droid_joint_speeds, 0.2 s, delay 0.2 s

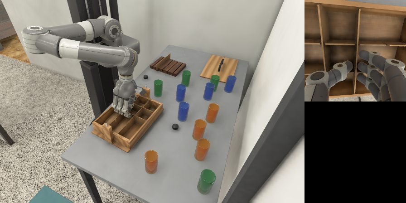R joints 95 81 88 131 -123 104 85, 412 -222 66, 2 -12 -99, 15 -98 12, 11, tips 0 -18 176, 30 16 178, 0 16 178, -30 16 178. Torso joints 780. Base. Camera 968 -676 741, -49 57 -66, 76 65 0

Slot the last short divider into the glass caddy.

[-0.06, -0.19, 0.45, 0.33, 0.36, 0.11, -0.13, 0.93, 0.000, 0.000, 0.000, 0.000, 0.000, 0.000, 0.000, 0.000, 0.000, 0.000, 0.000, 0.000, 0.000, 0.000, 0.000, 0.00]
